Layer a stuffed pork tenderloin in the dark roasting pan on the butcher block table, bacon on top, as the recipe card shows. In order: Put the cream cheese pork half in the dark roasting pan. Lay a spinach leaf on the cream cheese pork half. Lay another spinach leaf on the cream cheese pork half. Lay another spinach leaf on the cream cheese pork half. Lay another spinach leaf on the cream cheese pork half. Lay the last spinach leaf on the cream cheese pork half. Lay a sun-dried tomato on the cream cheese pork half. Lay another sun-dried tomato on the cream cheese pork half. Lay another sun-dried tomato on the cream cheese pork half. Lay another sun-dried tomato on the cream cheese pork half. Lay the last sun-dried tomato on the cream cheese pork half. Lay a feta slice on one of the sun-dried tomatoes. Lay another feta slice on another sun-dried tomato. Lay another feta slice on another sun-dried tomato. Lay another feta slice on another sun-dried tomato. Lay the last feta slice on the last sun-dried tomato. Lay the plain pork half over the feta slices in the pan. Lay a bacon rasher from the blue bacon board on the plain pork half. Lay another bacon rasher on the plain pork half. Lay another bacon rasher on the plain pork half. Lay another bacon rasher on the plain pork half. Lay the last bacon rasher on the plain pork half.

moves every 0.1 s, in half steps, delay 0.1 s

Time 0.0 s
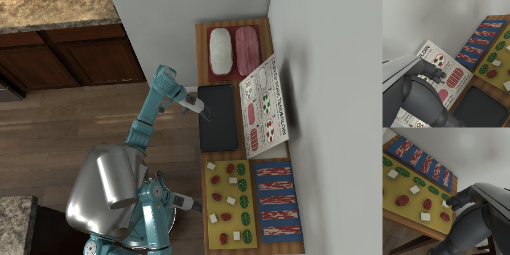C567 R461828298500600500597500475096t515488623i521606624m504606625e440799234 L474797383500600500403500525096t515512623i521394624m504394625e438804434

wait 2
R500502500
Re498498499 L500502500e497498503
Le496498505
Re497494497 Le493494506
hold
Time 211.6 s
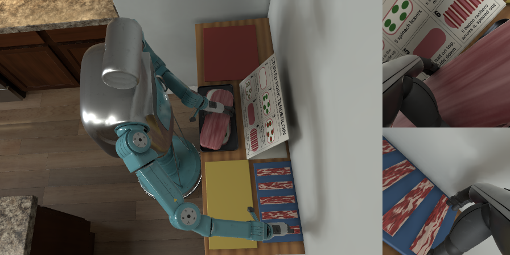C567 R552863276500600499600500504096t515487623i521606624m504606625e464783281 L496868414509599505400509500096t515526615i521385618m504381617e419828467

L498500498500502500500m500501501
L498500494500510500500t500501499i500500499
L498502488500516500500
L498500484500520500500
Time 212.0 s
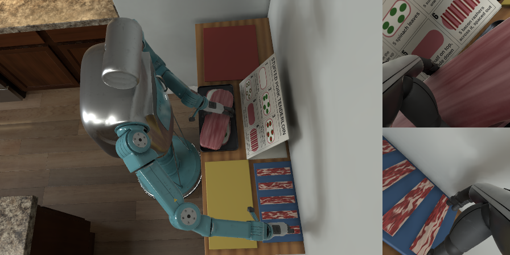C567 R552863276500600499600500504096t515487623i521606624m504606625e464783281 L496868413510599505401509506096t515526614i521385618m504382618e420828469

L498500482500522500500i500496497m500498498
L498500484500522500500
L498500484500520500500t500501500i500496498m500497498
L498500486500518500500
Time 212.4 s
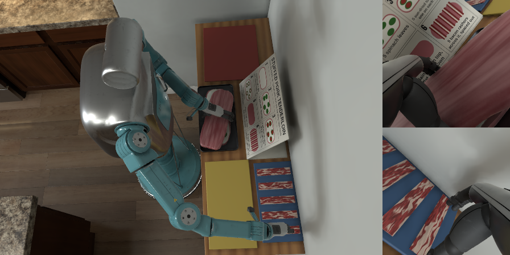C567 R552863276500600499600500504096t515487623i521606624m504606625e464783281 L495868409510599504403509521096t515526614i521381615m504380616e422827471

L498500488500516500500m500499500
hold
Lt501500500
hold
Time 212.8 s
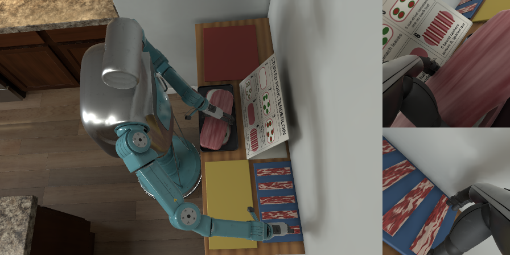C567 R552863276500600499600500504096t515487623i521606624m504606625e464783281 L495868408510599503405509528096t515527614i521380615m504379616e423827472

hold
Li500502501m500502501
L500500498t500495503i500503502m500503501
Lt500494503i500504502
hold
Lt501495502
Lm500501500
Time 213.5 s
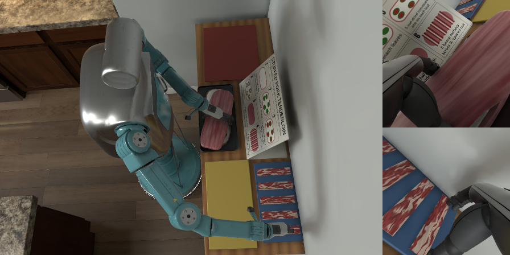C567 R552863276500600499600500504096t515487623i521606624m504606625e464783281 L495868408510599503405509528096t515524616i521383617m504381617e423827472

hold
Lt500498501i500501501m500501501
Li500502501m500501501
Lt500498501
Lt501497501i500503501m500502501
Lt501496502i500503502m500502501
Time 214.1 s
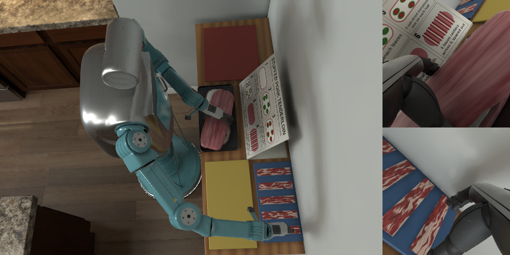C567 R552863276500600499600500504096t515487623i521606624m504606625e464783281 L495868408510599503405509528096t515519618i521385618m504384619e423827472

Lt501495502i500503502m500502501
L500502498t500497502
Lt500499501i500502501
Li500506503m500508504
L500502500i500510504m499513503
Lm499514502
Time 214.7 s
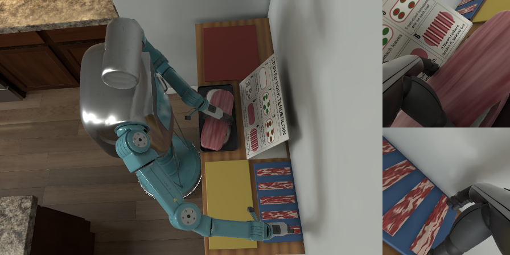C567 R552863276500600499600500504096t515487623i521606624m504606625e464783281 L495868407511599503405509528096t514520619i521386619m504388621e423827472

Li500507503m499515502
Lt500495502i500505502m499515501
Li501504502
hold
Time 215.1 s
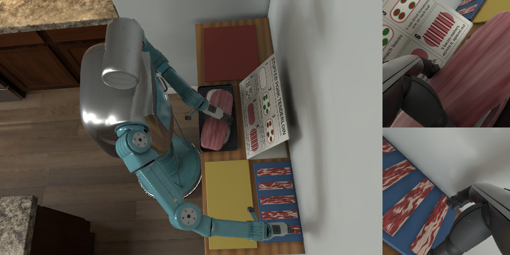C567 R552863276500600499600500504096t515487623i521606624m504606625e464783281 L495868407511599503405510528096t516521618i521388620m503393622e423827472

Lt498495501m500514501
hold
hold
hold
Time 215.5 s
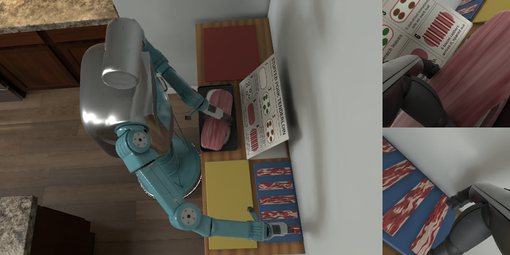C567 R552863276500600500600500504096t515487623i521606624m504606625e464783281 L495868407511599503405510528096t516520618i521388620m503393621e423827472

hold
hold
hold
L498500502500500498500
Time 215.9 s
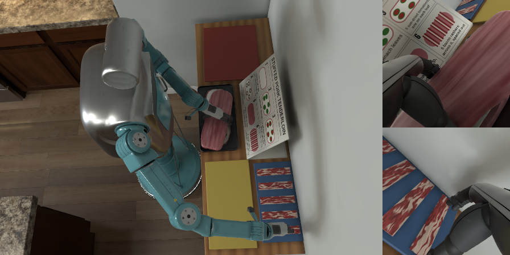C567 R552863276500600499600500504096t515487623i521606624m504606625e464783281 L495868407511599503405510528096t516520618i521388620m503393621e423827472

L498496502498500494500
L498492500
L500488500498500496500
L502482500
